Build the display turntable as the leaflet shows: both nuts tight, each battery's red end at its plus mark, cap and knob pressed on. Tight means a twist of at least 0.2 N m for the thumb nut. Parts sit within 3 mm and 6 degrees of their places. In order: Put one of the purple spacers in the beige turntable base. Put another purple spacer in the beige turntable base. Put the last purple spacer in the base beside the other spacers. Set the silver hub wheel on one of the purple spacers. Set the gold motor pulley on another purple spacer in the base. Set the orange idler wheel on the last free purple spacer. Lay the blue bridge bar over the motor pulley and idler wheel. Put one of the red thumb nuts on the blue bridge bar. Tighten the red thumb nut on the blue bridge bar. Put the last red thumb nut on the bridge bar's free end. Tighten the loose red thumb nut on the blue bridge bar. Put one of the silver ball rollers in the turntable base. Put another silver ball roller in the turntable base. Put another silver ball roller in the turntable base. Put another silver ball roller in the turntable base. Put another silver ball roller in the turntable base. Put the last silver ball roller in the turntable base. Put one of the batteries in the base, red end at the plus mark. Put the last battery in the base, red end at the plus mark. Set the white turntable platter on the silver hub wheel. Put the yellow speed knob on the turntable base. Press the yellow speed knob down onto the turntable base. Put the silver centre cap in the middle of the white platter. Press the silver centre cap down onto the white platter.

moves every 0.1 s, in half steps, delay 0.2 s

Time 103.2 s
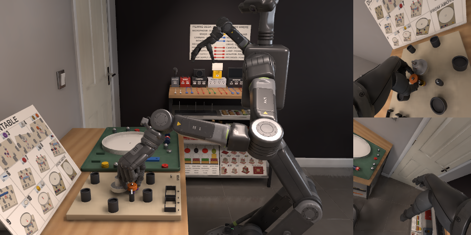C516 R534536680499600500403499524096t515488623i521606624m504606625r487607622l472604602e612527719 L463612465501600501586499551015t514474624i515433625m507455563r490458556l478458551e561570459

hold
hold
Lt501493499i501507499
Lt499500500i500500501
Lt500501500i500499500r500501500
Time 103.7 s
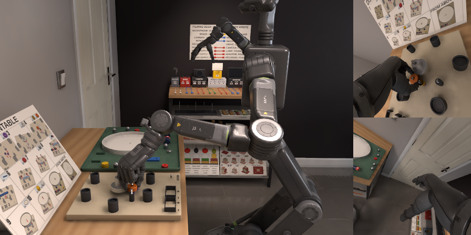C516 R534536680499600500403499524096t515488623i521606624m504606625r487607622l472604602e612527719 L463612465501600501586499551016t515475624i515433625m507455563r490457556l478458551e561570459

Lt500501500i500499500
Lt500502499i500498499
Lt500502500i500497500
Lt500505500i500494500m500501504r500501504l500501503
Lt500503500i500493500m500502507r500501503
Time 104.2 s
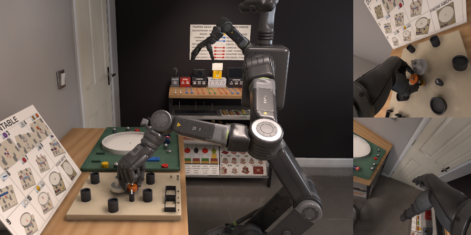C516 R534536680499600500403499524096t515488623i521606624m504606625r487607622l472604602e612527719 L463612465501600501586499551020t514478624i515431625m507455563r490458556l478458551e561570459

Li500494500m500502507r500501507l501502506
Li500496500m499500506l501501503
Lm499499504r500500503l500500503
Lm500499503r500500502l500500502
Lr500500502
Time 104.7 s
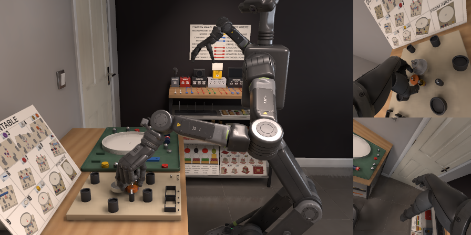C516 R534536680499600500403499524096t515488623i521606624m504606625r487607622l472604602e612527719 L463612465501600501586499551026t514481624i515423625m506457572r490460563l478460557e561570459

Li501501500m500500501r500500503l501501502
hold
L498498500
L498490502i500502500
L498480502
L500462502i500502500e496480489
L500450502
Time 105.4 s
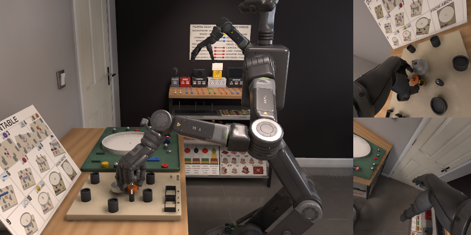C516 R534536680499600500403499524096t515488623i521606624m504606625r487607622l472604602e612527719 L463611465501600501586499551025t514481624i515424625m506456574r490460566l479461559e561569459

L499446508500504500500
L495452519500512500500
L494466532500520498500
L494478542500526498500
L493488548500532500500
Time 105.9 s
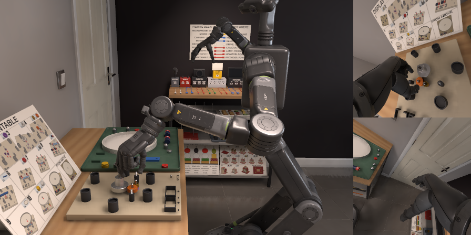C516 R534536680499600500403499524096t515488623i521606624m504606625r487607622l472604602e611527719 L463599468500600501589499546025t514481624i515425625m506456574r490460566l479461559e559564456

L491490552502534500500
L494494554502534500500
L496496554500534500500
L497496551500534500500
L495494552500534500500
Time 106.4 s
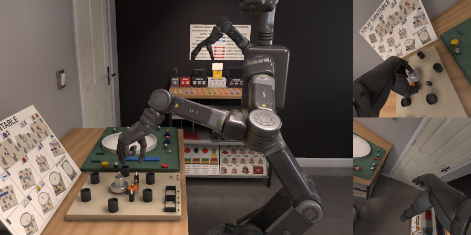C516 R534536680499600500403499524096t515488623i521606624m504606625r487607622l472604602e611527719 L462597480501600501598498519025t514481624i515425625m506456574r490460566l479461559e557562455

L495494552502534500500e487482496
L495494548502530500500
L496494535500522500500
L497496525500514502500
hold
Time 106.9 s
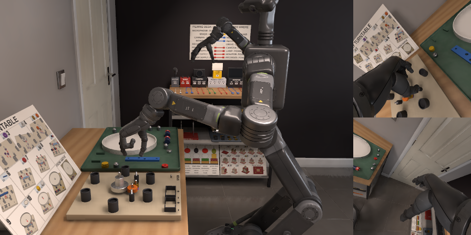C516 R534536680499600500403499524096t515488623i521606624m504606625r487607622l472604602e612527719 L461595493502600500599498490025t514481624i515425625m506456574r490460566l479461559e553558455

L499498504502502500500
hold
hold
hold
Lt501501501i500498501m500500501
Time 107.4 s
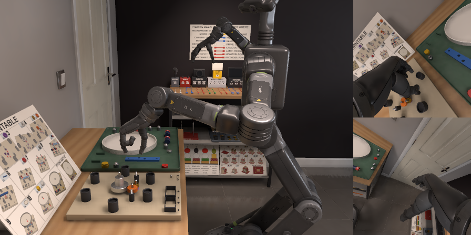C516 R534536680499600500403499524096t515488623i521606624m504606625r487607622l472604602e612527719 L461595495501600501599499486025t514481624i515425625m506456574r490460566l479461559e553558455

Lt500508502i501491502m500499512
Lt500518502i503481501m499487534
Lt500525499i505475498m499456546
Lt501522497i506481497m501443535
Li505488498m501455515
Lm501476501
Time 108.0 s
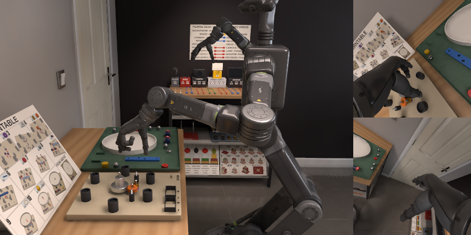C516 R534536680499600500403499524096t515488623i521606624m504606625r487607622l472604602e612527719 L461595495501600501599499486083t515506625i520399625m505417624r490460566l479461559e553558455

hold
hold
Lt500501500m500499500
Lt500496501i500503501m500502500
L499500506500504500500t500489501i500511501m500508500
L498502511500508500500t500487501i500516501m500513500
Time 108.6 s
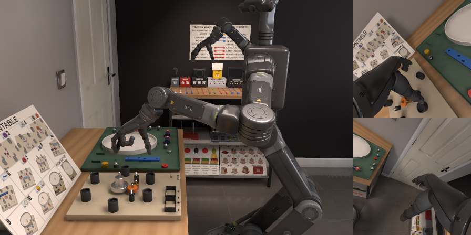C516 R534536680499600500403499524096t515488623i521606624m504606625r487607622l472604602e612527719 L461595495501600501599499486096t515512623i523394624m506394625r490460566l479461559e553558455

L495504519500516500500t500489500i500513500m500513500
L495508529500526500500i500511500m500513500
L494508536500532500500i500512500m500512500
L494508536500534500500t499497498i500511500m500512500
L494506536500534500500t499491500i500505500m500506500
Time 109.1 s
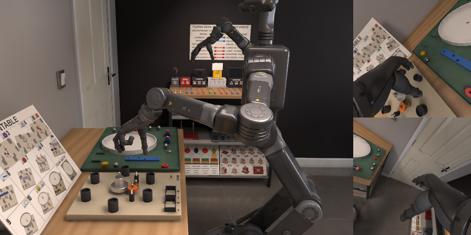C516 R534536680499600500403499524096t515488623i521606624m504606625r487607622l472604602e612527719 L460597500502600500596499472068t516496625i523415625m506412625r490460566l479461559e550558455

L495506538500534500500t500487500i500503500m500505500
L495506538500534500500t500497500m500501500
L495508538500534500500t500501500i501500500
L495508538500534500500t500497500i500501500m500502500
L495506538500534500500i500502500m500502500r500500499
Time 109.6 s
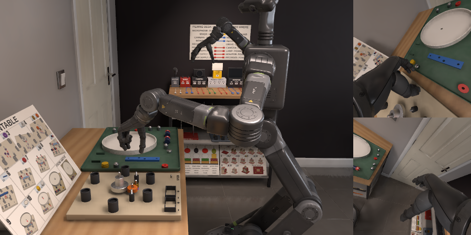C516 R534536680499600500403499524096t515488623i521606624m504606625r487607622l472604602e612527719 L459598509502600499583498444050t515487624i523423625m506422625r490460566l479461559e544561459

L494506536502534500500t500499500i500501500m500500501r499500500
L495506538502536500500t500499500m500499500
L497508537500536500500t500494500i500502500m500503500r500500499
L496508535500534500500t500497500i500499500m500501500r501500500
L496506535500534500500t500499500i500499500
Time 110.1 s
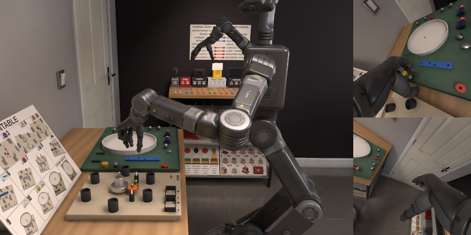C516 R534536680499600500403499524096t515488623i521606624m504606625r487607622l472604602e612527719 L458601518502600499561498421046t515485624i524424625m506423625r490460566l479461559e537566465

L496504535500534500500
L496504535500534500500
L497506537500534500500r499500500
L497508537500534500500
L497514537500532500500
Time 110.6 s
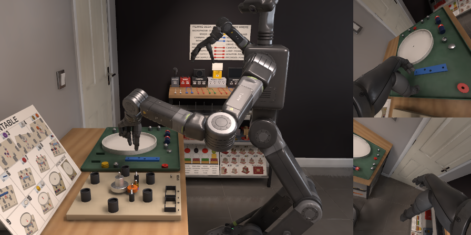C516 R534536680499600500403499524096t515488623i521606624m504606625r487607622l472604602e612527719 L457602528501600499533498406043t515482624i524424625m506424625r491460566l479461559e528570473

L498522531502530500500
L499532527500526500500
L502538520500522500500
L501538516500516500500
L502534510500510500500
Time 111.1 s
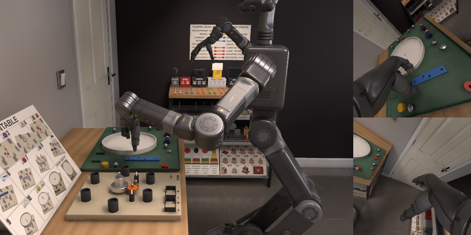C516 R534536680500600500403499524096t515488623i521606624m504606625r487607622l472604602e612527719 L456608536501600498507498400043t515482624i524424625m506424625r490460566l479461559e522573481

L501524504
L500516500
L498510500
hold
hold
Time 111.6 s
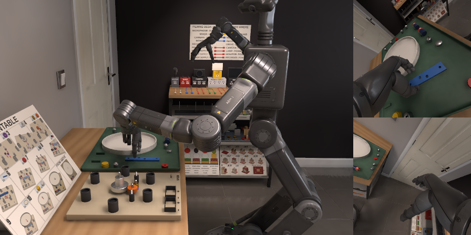C516 R534536680500600500403499524096t515488623i521606624m504606625r487607622l472604602e612527719 L456616538501600498501498400043t515482624i524424625m506424625r490460566l479461559e522575484

L500498498
hold
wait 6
L500502498
L500506498
L500510498
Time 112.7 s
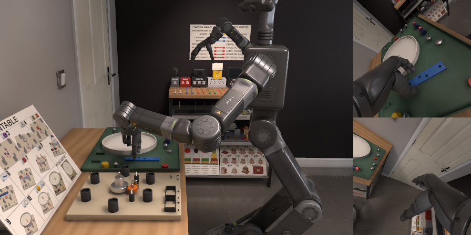C516 R534536680500600500403499524096t515488623i521606624m504606625r487607622l472604602e612527719 L456616538501600498501498400043t515482624i524424625m506424625r490460566l479461559e522575484

L500514500
L500516500
L502514500
L500510498
L500506498
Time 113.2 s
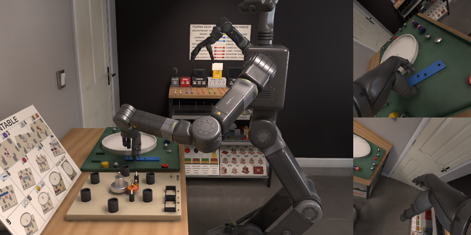C516 R534536680500600500403499524096t515488623i521606624m504606625r487607622l472604602e612527719 L456619538501600498501498400043t515482624i524424625m506424625r490460566l479461559e522576484

hold
hold
Lt500497500i500503500m500503500
Lt500495500i500505500m500505500
Li500505500
Lt500495500i500505500m500505500
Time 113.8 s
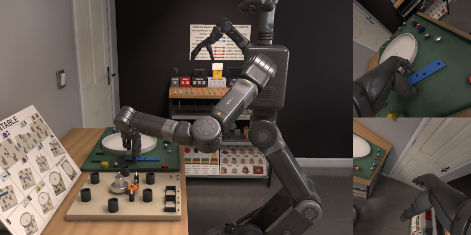C516 R534536680499600500403499524096t515488623i521606624m504606625r487607622l472604602e612527719 L456620537501600499501499400040t515481624i524426625m506426625r490460566l479461559e522577484

Lt500495500i500505500m500505500
Lt500495500i500505500m500505500
Lt500495500i500505500m500505500
Lt500494500i500505500m500505500
Lt500494500i500505500m500505500
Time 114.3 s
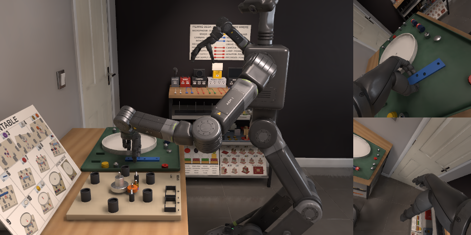C516 R534536680499600500403499524096t515488623i521606624m504606625r487607622l472604602e612527719 L456620537501600498501498400027t515477625i524434625m506434625r490460566l479461559e522576484

L500500500t500497500i500501500m500501500
L498498500t501490498i499503499m500502499r500500499
L498494500t501484495i499506497m500505497r500500497l500500498
L498486500t501480494i499509497m500508496
L498480498t501482495m500509496r500500497l501500497
L499478496i499510497r500500497
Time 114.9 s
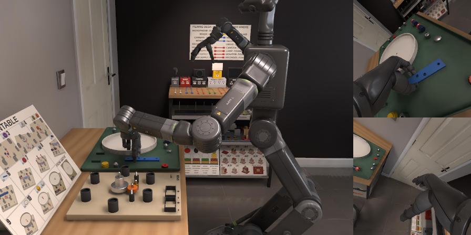C516 R534536680500600500403499524096t515488623i521606624m504606625r487607622l472604602e612527719 L456620538501600498501498400023t515474624i524436625m506436625r490460564l479461558e522576484

L501478496t502482495l501499498
L500480498t501487496r500500497l500500498
L500482500i499502500m500502500l500500498
L502488500t499512505i501494503m500496504r500500505l500501505
L502492498t499508505i501498503m500499504
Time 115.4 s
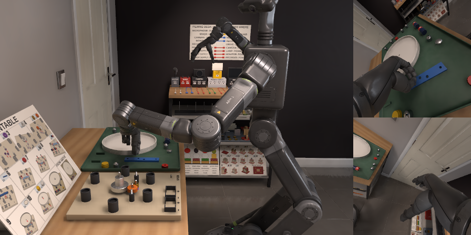C516 R534536680500600500403499524096t515488623i521606624m504606625r487607622l472604602e612527719 L455614537501600499501499400000t516457620i523445622m506445622r490460560l479461555e521574483

Lt499504503i501500502m500501502
Lt500496500i500504500m500505500
L500500500t500494500i500506500m500505500
Li500506500m500505500
Lt500504500i500497500m500495500
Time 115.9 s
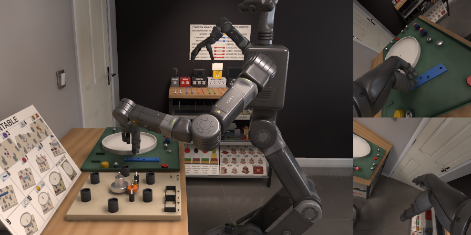C516 R534536680500600500403499524096t515488623i521606624m504606625r487607622l472604602e612527719 L455613537501600499501498400002t515462624i524445626m506446625r490460566l479461560e521574483

Lt500511500i500486501m500488500
L500500500t500516500i500483500m500483500
Lt500517500i500483499m500483500
Lt500513500i500488499m500487500
hold
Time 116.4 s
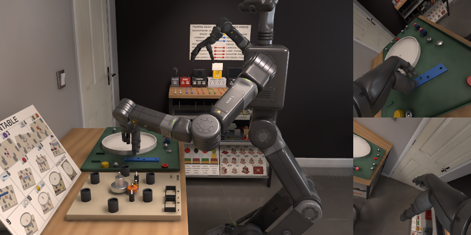C516 R534536680500600500403499524096t515488623i521606624m504606625r487607622l472604602e612527719 L455613537501600498501498400024t515472625i524433626m506434625r490460566l479461560e521574483

hold
hold
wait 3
L500500502
L500504502
L500506502
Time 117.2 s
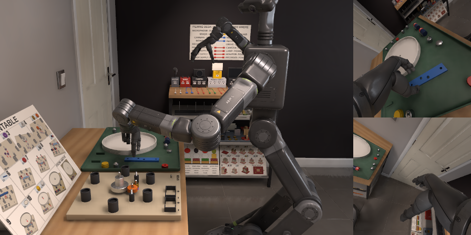C516 R534536680500600500403499524096t515488623i521606624m504606625r487607622l472604602e612527719 L455613537501600498501498400044t515482624i524424625m506424625r490460566l479461560e521574483

L498506502
L498504502
L498504502
L498508500
L500512500
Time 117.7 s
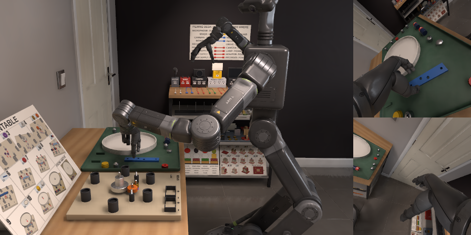C516 R534536680500600500403499524096t515488623i521606624m504606625r487607622l472604602e612527719 L455615538501600498501498400044t515482624i524424625m506424625r490460566l479461560e521575484

L502514500
L502514500
L502514500
L500512500
L500508500
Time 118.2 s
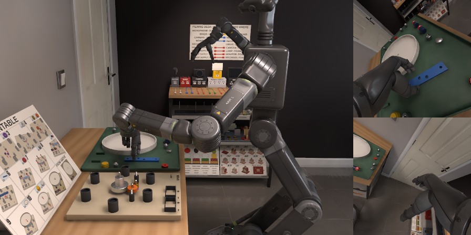C516 R534536680500600500403499524096t515488623i521606624m504606625r487607622l472604602e612527719 L455618538501600498501498400044t515482624i524424625m506424625r490460566l479461560e522576485

L502504502
L502502502
L500500500
hold
hold
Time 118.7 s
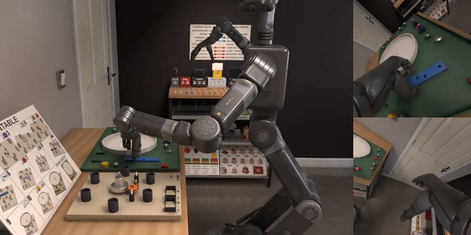C516 R534536680500600500403499524096t515488623i521606624m504606625r487607622l472604602e612527719 L456620538501600499501499400043t515482624i524424625m506424625r490460566l479461560e522577485

L500500498
L497500496m500499500
L497500494
L499500492
hold
L501500494
hold
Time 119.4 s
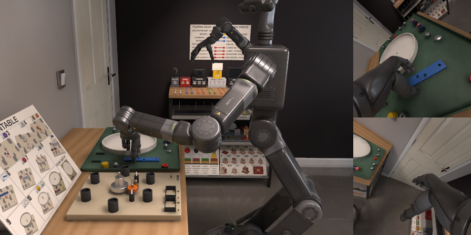C516 R534536680500600500403499524096t515488623i521606624m504606625r487607622l472604602e612527719 L455620537501600499501499400044t515482624i524424625m506423625r490460566l479461560e522576485

hold
Lt499501500
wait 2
Lt500495500i500505500m500505500
hold
Lt500495500i500505500m500505500
Lt500495500i500505500m500505500
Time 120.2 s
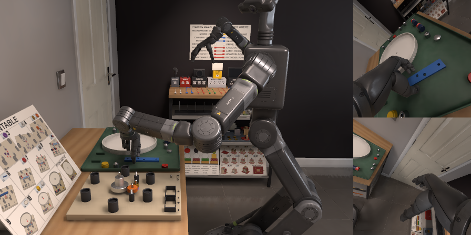C516 R534536680500600500403499524096t515488623i521606624m504606625r487607622l472604602e612527719 L455620536501600498501498400037t515480624i524427625m506427625r490460566l479461560e522576484

Li500505500m500505500
Lt500495500i500505500m500505500
Lt500495500i500505500m500505500
Lt500494500i500505500m500505500
Lt500498500i500501500m500501500
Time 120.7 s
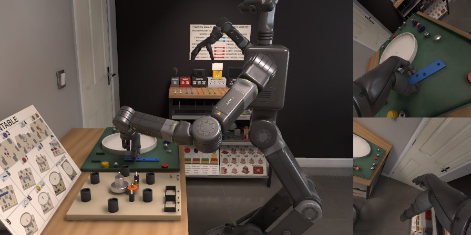C516 R534536680500600500403499524096t515488623i521606624m504606625r487607622l472604602e612527719 L455620536501600498501498400026t515476625i524434626m506434625r490460566l479461560e522576484

Lt501492498i499502499m500502499l500500499
Lt501487496i499505498m500504498r500500497l500500498
Lt501483495i499507498m500506497l501500497
Lt501485496r500500497
Li499508498m499507497r500500497l501499497
L500498498r500500497
L500494498r500500497l500500498
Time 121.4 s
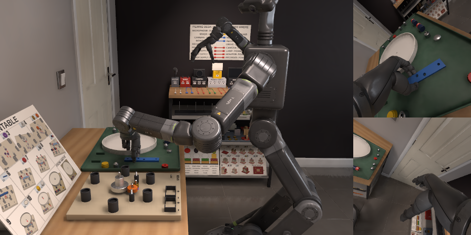C516 R534536680500600500403499524096t515488623i521606624m504606625r487607622l472604602e612527719 L455620536501600498501498400023t515473624i524435625m507435625r490460563l479461557e522576484

L500488498m500507498r500499497l500500498
L498484500
L498482500r500499498l500499498
L500482502
L502482502
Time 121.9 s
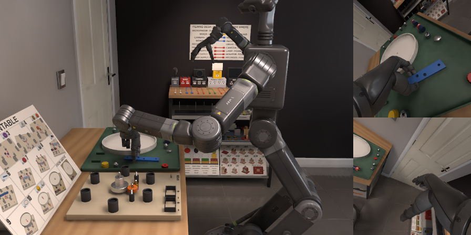C516 R534536680500600500403499524096t515488623i521606624m504606625r487607622l472604602e612527719 L455618536501600498501498400023t515474624i524436625m506435625r490459558l479460553e522576484

L500484500r500499499l500499499
L500488498
L500492498
L500494500r499499499l500499499
L500496500
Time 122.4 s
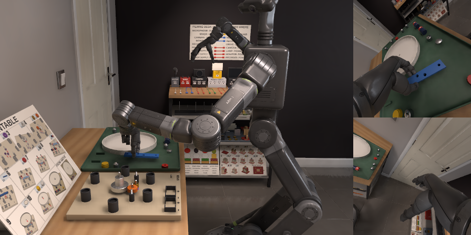C516 R534536680500600500403499524096t515488623i521606624m504606625r487607622l472604602e612527719 L455615536501600498501498400023t515474624i524436625m506435625r490458557l478459552e522575483

hold
hold
L501490496500496500500
L502480491500490500500t501487497i499507498m500506498r500499500
L507466482500480500500t501488497i499506498
L510458476500474500500
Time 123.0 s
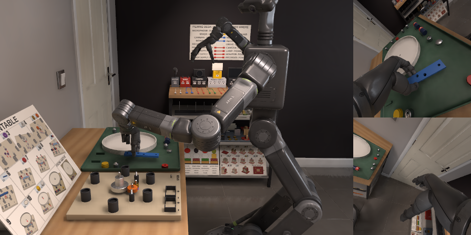C516 R534536680500600500403499524096t515488623i521606624m504606625r487607622l472604602e612527719 L455613536501600498503498400023t515474624i524436625m506435625r490458556l478458551e522574482

L511460473500468500500m499505498
L513470471500466500500t501489497
L514482467500466500500t501489498
L514488465502464500500
L514492467502464500500
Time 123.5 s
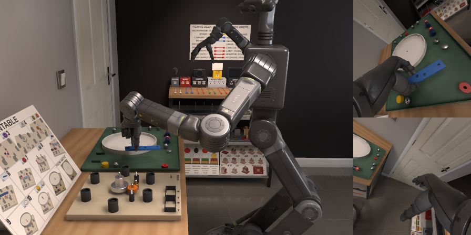C516 R534536680500600500403499524096t515488623i521606624m504606625r487607622l472604602e612527719 L458605529501600498528498404023t515474624i524436625m506436625r490457556l478458551e530570472

L515494469500466500500
L515494471500466500500
L515492471500466500500e538468464
L515492469500464500500
L512492467498464500500i499505499m500504499
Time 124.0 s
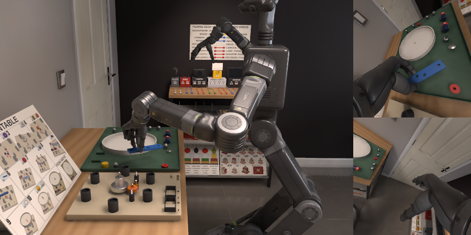C516 R534536680500600500403499524096t515488623i521606624m504606625r487607622l472604602e612527719 L462603521501600500557499418023t515474625i524436625m506436625r490457556l478458551e541565462

L514492467500466498500
L514490467500466498500
L513492469500468500500
L509494474500470500500t501493498i500504499m500504499
L507496480500476500500
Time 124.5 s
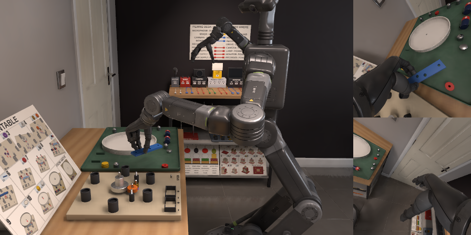C516 R534536680500600500403499524096t515488623i521606624m504606625r487607622l472604602e612526718 L466601513502600500580499440011t516466623i523440624m506439624r490457556l478458551e550556455

L504498487500484500500t499503502i501501501m500502501r500503510l501503509
L501500494t499503503
Lt499501502i500501501m500502501
Lt500496501i500504501m500504501
Lt500494500
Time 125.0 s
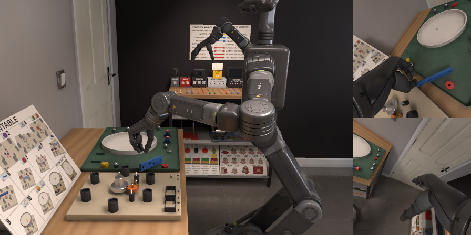C516 R534536680499600500403499524096t515488623i521606624m504606625r487607622l472604602e612526718 L468600509501600501588499452008t515465624i524442625m506442625r490460565l479461559e553554454

Lt500494500i500506500m500505500
Lt500497499i500503499m500502499
Lt500493497i499505498m500504498r500500499l500500499
Lt501489496i499506498m500505498r500500497l501500497
hold
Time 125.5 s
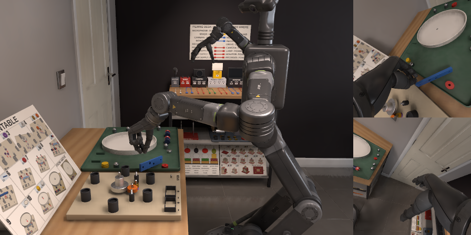C516 R534536680499600500403499524096t515488623i521606624m504606625r487607622l472604602e612526718 L468600509501600500588499452000t515458624i524448625m506448625r490460566l479461559e553554454

Lr500500497l501500497
Lr500500497l500500497
L501500504498500500500t501494498i499502499m500501499r500500498l500500499
L503502507496500499500t500505500i501493500m500493500r500500501l500500501
L505506515494500499500t500516501i501485501m500484501
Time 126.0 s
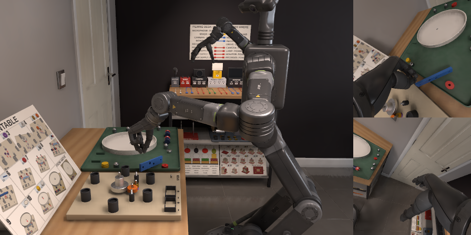C516 R534536680499600500403499524096t515488623i521606624m504606625r487607622l472604602e612526718 L468600509501600500588499452000t515457624i524449625m506449625r490460561l479461555e553554454

L506508523494500499500t500520501i500483500m500483501r500500502l500500502
L511512528492502499500i499487500r500500502l500500502
L514512530489502498500m500495500r500500502
L514514530487502498500r500500502l500500502
L514514532487502498500r500500502
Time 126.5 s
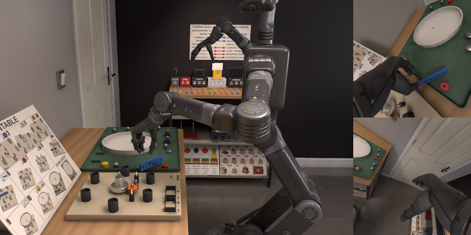C516 R534536680499600500403499524096t515488623i521606624m504606625r487607622l472604602e612526718 L471603514502600493587495452031t515476625i524430626m506430626r490460564l479461558e550557455

L514516530489502498500
L510516522492502499500
L508516513494502499500
L507516505
L502514500
